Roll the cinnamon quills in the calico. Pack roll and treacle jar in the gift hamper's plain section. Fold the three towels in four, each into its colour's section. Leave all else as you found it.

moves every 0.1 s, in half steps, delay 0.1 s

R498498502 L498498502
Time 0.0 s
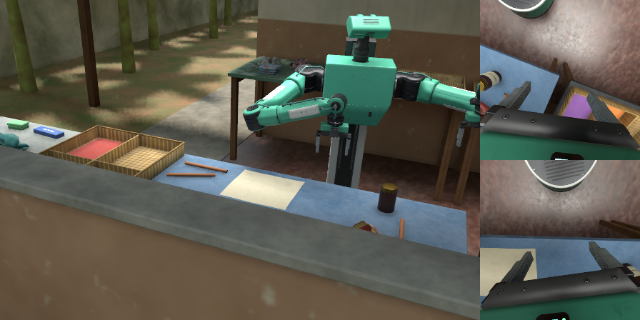C524 R602693700500600500598500481110e522668737 L726663653500600500598500480110e780647718

R494476501496502501500e493474497 L505484503496500501500
R490444500490504502500e483432496 L513466501492498502500e510476510
R484422503488506503500e477404497 L517452502488496501500e514462515
R480418504488508503500e474396504 L517450502486496501500e518464517
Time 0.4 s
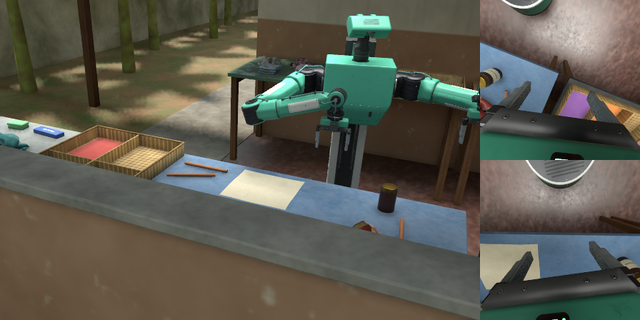C524 R600683699498600495598500478110e519655736 L729658653499600495598500482110e783643720

R480418500489506504500e477396509 L516450501486498503500e512466516
R479418496489506504500e483396514 L516448499488498503500e512468516
R481418498488508503500e486398519 L518448498488498501500e506474511
R481418498488508503500e487400525 L518448500488496501500e506482509
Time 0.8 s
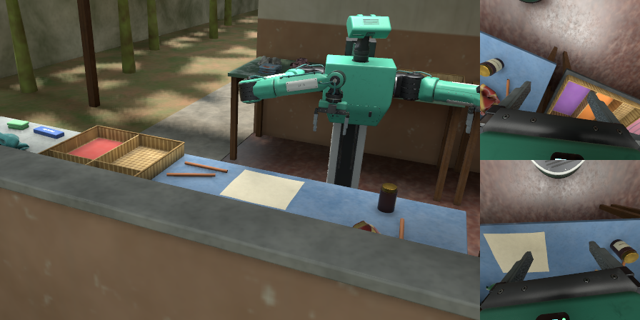C524 R596665699495599486596501472110e514632739 L733647652498599485599500483110e786636724

R481416498488506503500e493414526 L521450502488496503500
R481416498488506503500e496420529 L520452500486498503500
R481418498487506505500e498430527 L518450500486498501500
R479416498487506505500e500438527 L516448501488496501500
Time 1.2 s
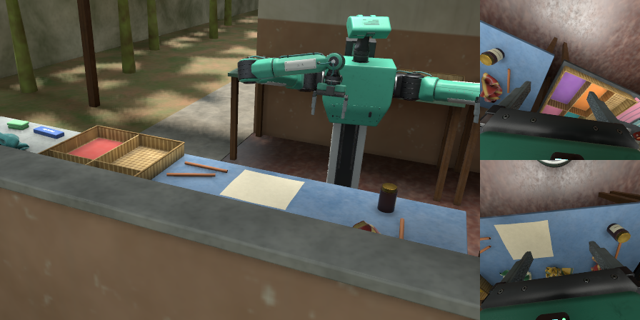C524 R592647698491597477595501468110e513613746 L738636652497597476599500486110e787634727

R480420500488508503500e500436531 L516450501488496501500
R480420500488508503500e502442530 L518450498488498501500
R482418500487506505500e504444530 L520448498486498503500
R482420500489506504500e506442536 L520452500486496503500
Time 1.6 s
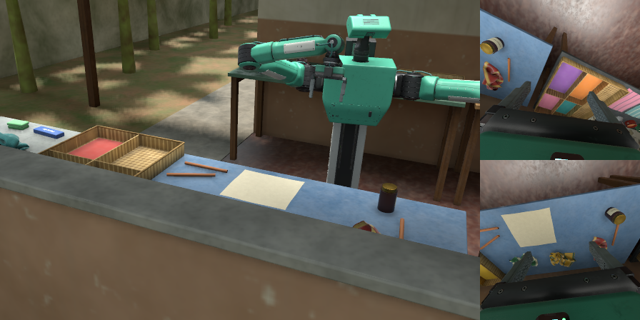C524 R588630697487594469593500463110e514600753 L742626651496594467599500488110e788631728

R486440501490506502500e505458525 L515462501
R493474504 L504482501496500499500
R494494501
L498500500500500500500
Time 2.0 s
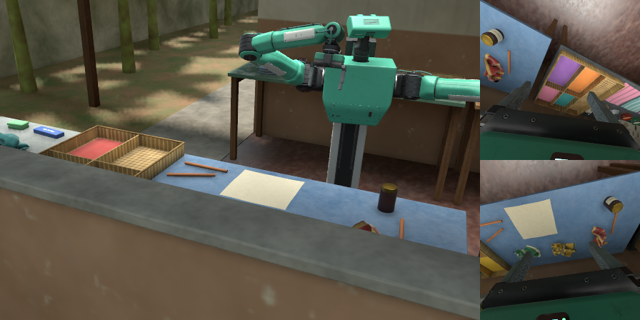C524 R586622697485593465592500460110e514595756 L744621650496593463599500489110e788630728

L499498504
hold
hold
R499498504 L497494507
